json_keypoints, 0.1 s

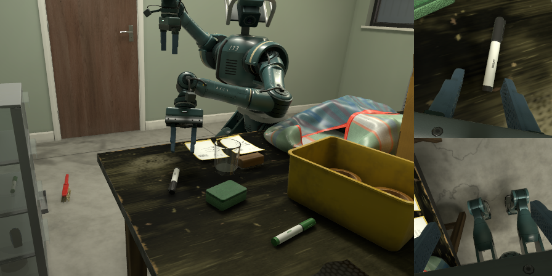R 415 41 314, 0 0 -100, 0 -100 0, 110. L 543 482 78, 28 52 -81, 88 -47 -1, 46. Camera 905 1284 450, -45 -82 -36, -88 46 5
{"right": {"points": [414.6, 41.1, 434.0, 414.7, 106.1, 314.0, 414.7, -23.9, 314.0]}, "left": {"points": [509.7, 418.7, 174.5, 571.7, 466.0, 77.6, 513.8, 497.1, 78.0]}}

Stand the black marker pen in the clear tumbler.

{"right": {"points": [414.5, 41.1, 434.1, 414.5, 106.0, 314.1, 414.5, -24.0, 314.1]}, "left": {"points": [526.0, 414.5, 161.5, 588.1, 459.9, 63.8, 530.6, 491.7, 64.1]}}
